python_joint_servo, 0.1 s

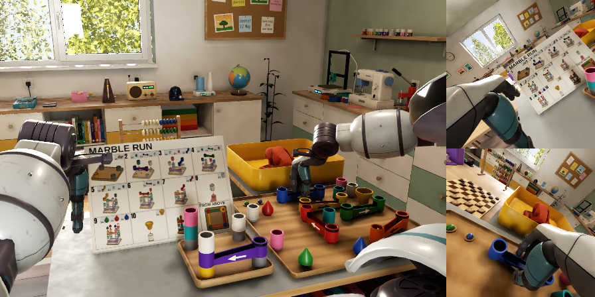R joints 140 47 -113 88 65 -60 69, 924 -316 38, 0 0 -100, 95 -31 0, 34, tips 21 31 153, 34 85 154, 9 85 154. L joints 116 74 -62 101 81 -60 12, 807 445 205, 20 -6 -98, -94 26 -21, 119, tips 22 14 152, 30 -130 154, 6 -130 154. Torso joints 272. Camera -97 578 604, 83 -47 -29, -49 -87 1
right.servo_j([2.446, 0.820, -1.969, 1.532, 1.134, -1.047, 1.200])
right.gripper.move(0.034)
right.move_thumb(0.021, 0.031, 0.153)
right.move_index(0.034, 0.085, 0.154)
right.move_middle(0.009, 0.085, 0.154)
left.servo_j([2.018, 1.285, -1.083, 1.755, 1.409, -1.039, 0.211])
left.gripper.move(0.119)
left.move_thumb(0.022, 0.014, 0.152)
left.move_index(0.030, -0.130, 0.154)
left.move_middle(0.006, -0.130, 0.154)
torso.move(0.272)

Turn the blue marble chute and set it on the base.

right.gripper.move(0.028)
right.move_thumb(0.021, 0.035, 0.153)
right.move_index(0.034, 0.081, 0.154)
right.move_middle(0.009, 0.081, 0.154)
